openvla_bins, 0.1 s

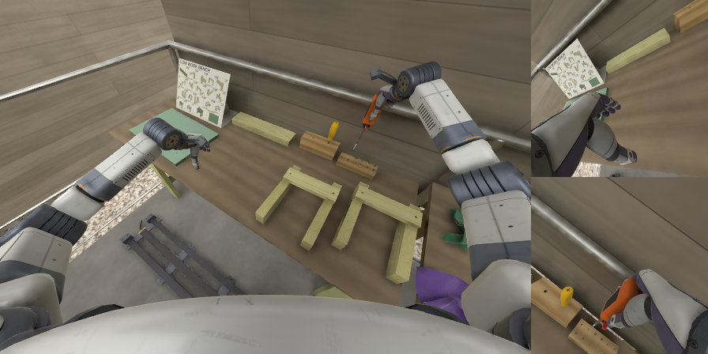R 421 -255 702, -9 49 87, 40 -78 48, 38, tips 12 16 128, 21 69 129, 2 68 125, -10 42 58, -22 41 53. L -255 -79 717, 0 62 79, -19 77 -60, 84, tips 15 2 125, 21 -96 126, 4 -96 125, -12 -97 122, -27 -96 107. Base. Head 0 52. Camera 684, 0 -62 -79

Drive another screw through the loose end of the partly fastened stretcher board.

125 130 124 128 127 125 60 128 128 128 128 128 128 128 128 128 128 128 128 128 128 128 128 128 128 128 128 128 222 128 128 128 128 128 128 128 128 128 128 128 128 128 128 128 128 128 128 128 128
